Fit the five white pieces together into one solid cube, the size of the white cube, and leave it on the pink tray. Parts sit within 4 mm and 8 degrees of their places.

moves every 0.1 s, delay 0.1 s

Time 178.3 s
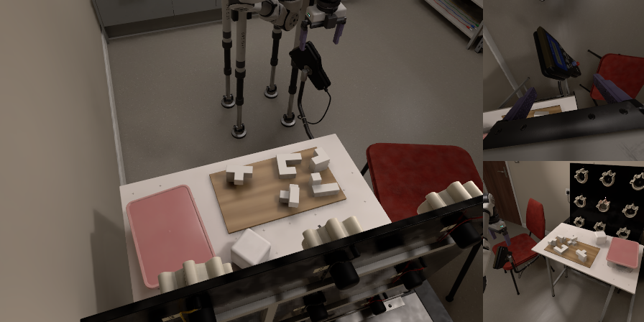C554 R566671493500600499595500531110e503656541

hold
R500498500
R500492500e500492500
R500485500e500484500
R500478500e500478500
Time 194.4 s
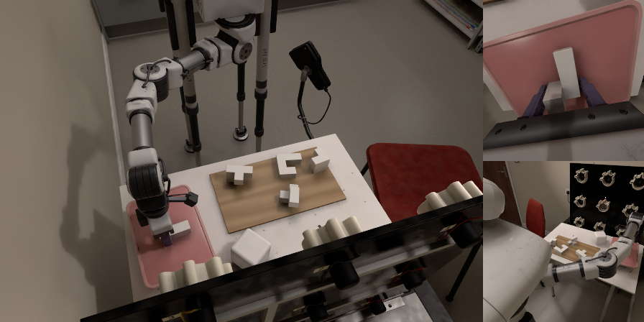C554 R455707344500600500538500408062e441661432

R500498501
R500491501
R500482500
R500471499
R501464499
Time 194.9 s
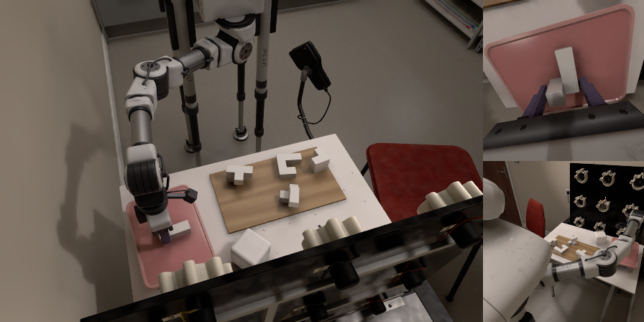C554 R454703344500600500538500407062e442660432

R501461500
R503465501500502500500
R507475503500505500500
R513484505500509500500
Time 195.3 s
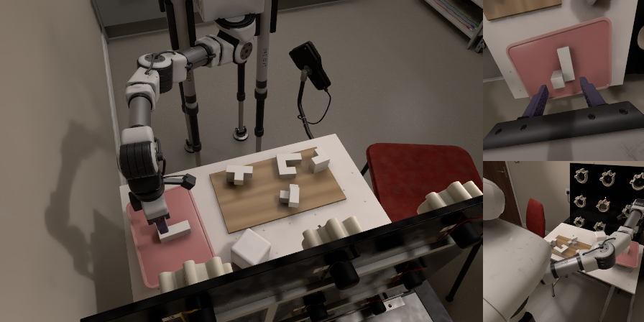C554 R455688344500600500536500407062e446653431

R520494508500513500500
R525498510500517500500
R527500511500519500500
R529500511500520500500
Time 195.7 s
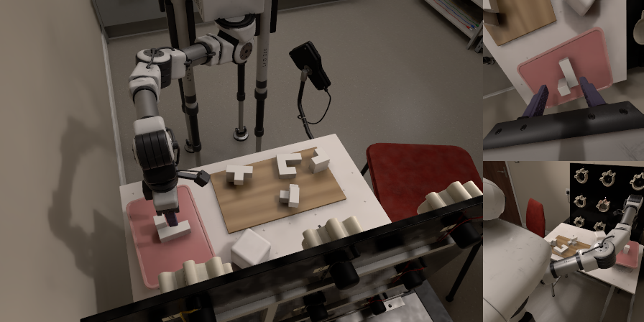C554 R464685347500600499517499402062e445650433

R529501511501520500500
R529501511501520500476
R529501511500520499500
R529502512500520499500
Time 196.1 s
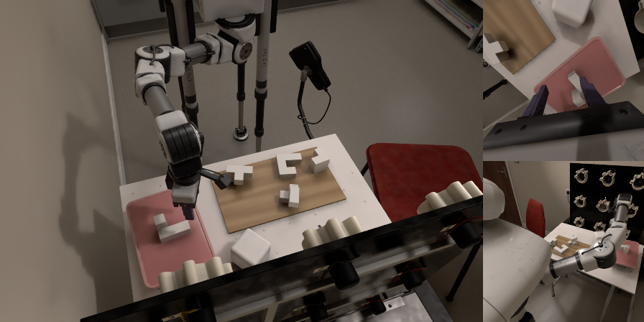C554 R476685352499600500489500401062e445648434

R528504512500520500500
R529505511500519500500
R529506511500519500500
R529506511500520499500
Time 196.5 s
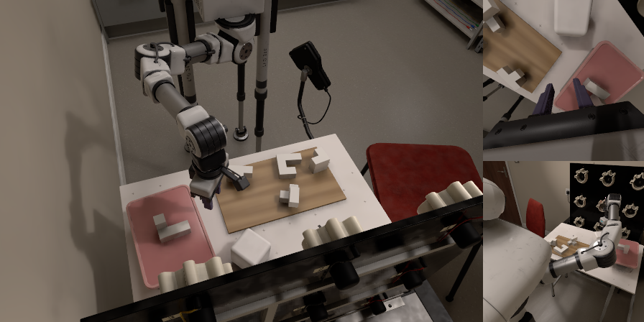C554 R487687356500600499462499407038e445647434

R529507511501520499500
R529507511501520500500
R529507511500520500500
R529507512500520500500
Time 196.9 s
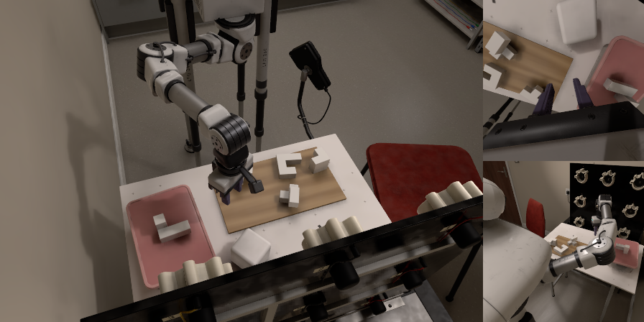C554 R499690361500600500438500422038e447646433

R528507512500519500500
R529507511500519500500
R528507511500520500500
R528507511500520500500
